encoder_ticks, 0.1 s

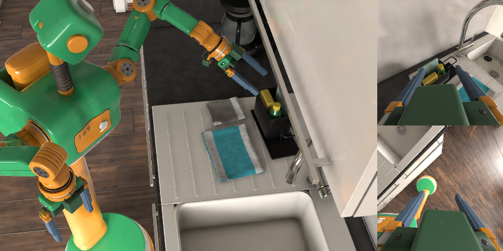R joints 152 35 -129 61 -49 115 -162, 346 -252 290, 0 0 -100, 0 -100 0, 80. L joints 39 124 -37 116 86 -36 37, 399 435 217, 78 24 -57, 29 -96 0, 80. Torso joints 817. Camera 843 -475 1195, -40 50 -77, 79 62 0
3774,2443,582,2743,1487,3362,210,80,2489,3453,1631,3363,3026,1643,2473,80,817

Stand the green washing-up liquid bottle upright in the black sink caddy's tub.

done
